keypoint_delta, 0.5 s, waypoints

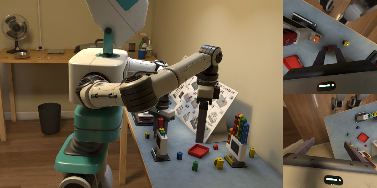R 223 436 929, 0 100 0, 23 0 97, 128. L 123 680 1333, 0 100 1, -72 -1 69, 36. Base. Camera 1553, 2 32 95, 100 -5 0

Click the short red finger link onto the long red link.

R500500500 L500504500527501475475501525 B500500500
